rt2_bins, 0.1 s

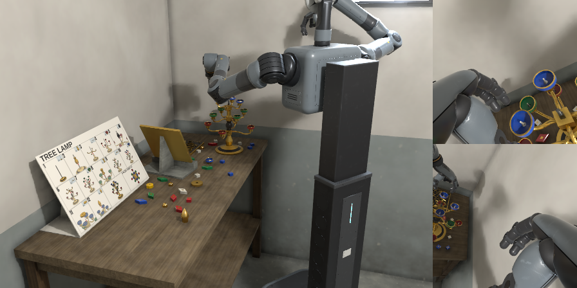R 422 -292 642, 0 1 -100, 99 16 1, 58, tips 17 10 123, 27 84 124, 6 84 124, -13 40 66. L 734 83 329, 1 -2 -100, -83 56 -2, 58, tips 16 -9 123, 27 -84 125, 6 -84 124, -13 -40 66. Base. Camera -1133 1181 810, 81 -48 -34, -51 -86 -2

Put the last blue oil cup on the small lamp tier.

0 128 128 128 128 128 128 103 128 128 128 128 128 128 128 128 128 128 128 128 128 144 129 128 128 134 102 128 128 128 128 128 128 128 128 128 128 128 128 128 128 128
